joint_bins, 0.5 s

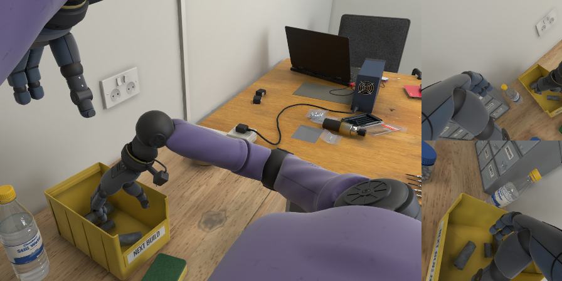R joints 71 45 -42 108 63 -88 0, 569 -238 107, 6 -19 -98, 72 68 -9, 73, tips 17 -4 105, 26 85 106, 7 85 106. L joints 136 -11 -60 62 72 -116 68, 471 -79 433, 0 0 -100, -100 0 0, 83, tips 17 11 104, 26 -92 107, 7 -92 107. Torso joints 231. Camera 115 160 591, 45 -75 -49, -86 -50 -1

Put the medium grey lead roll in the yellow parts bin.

164 129 137 136 157 93 142 224 128 128 128 128 128 128 128 128 128 129 128 128 127 128 128 127 255 128 128 128 128 128 128 128 128 128 127
